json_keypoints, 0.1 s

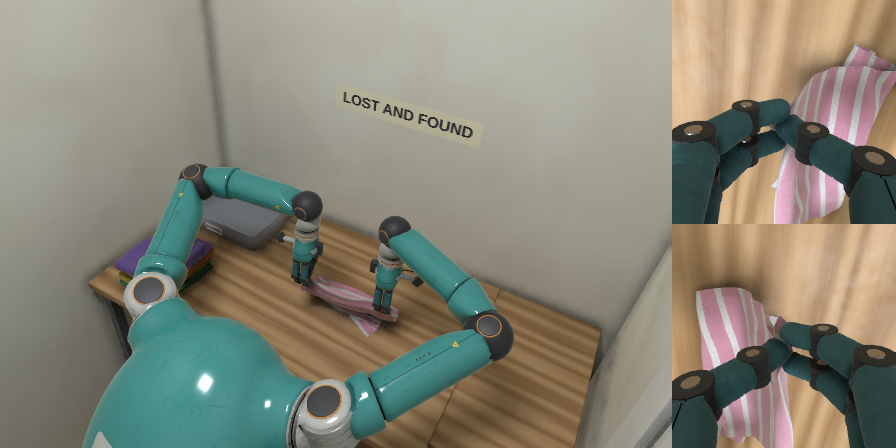R 480 -132 924, 0 0 -100, -98 -22 0, 0, tips 0 -5 142, 12 5 144, -12 6 144. L 438 78 925, 0 1 -100, 98 18 0, 0, tips 0 4 142, 12 -4 144, -12 -5 144. Base. Camera -332 -502 1885, 65 42 -63, 57 -82 4
{"right": {"points": [480.4, -132.3, 1044.0, 489.9, -130.1, 923.9, 470.4, -134.5, 924.0], "thumb": [0.0, -5.0, 142.5], "index": [11.5, 5.4, 144.2], "middle": [-11.5, 5.6, 144.4]}, "left": {"points": [438.1, 77.2, 1044.7, 448.0, 79.9, 924.7, 428.3, 76.3, 924.7], "thumb": [0.0, 3.6, 142.1], "index": [11.5, -4.1, 143.7], "middle": [-11.5, -5.1, 143.6]}, "base": [0.0, 0.0, 0.000]}

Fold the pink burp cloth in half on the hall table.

{"right": {"points": [482.4, -129.5, 1071.4, 491.5, -128.0, 951.3, 471.9, -131.8, 951.4], "thumb": [0.0, 17.5, 127.6], "index": [11.5, -12.1, 135.4], "middle": [-11.5, -12.7, 134.5]}, "left": {"points": [442.8, 79.6, 1071.7, 452.6, 82.1, 951.7, 432.8, 78.9, 951.7], "thumb": [0.0, -17.6, 128.0], "index": [11.5, 11.4, 135.2], "middle": [-11.5, 10.9, 135.4]}, "base": [0.0, -0.1, 0.000]}
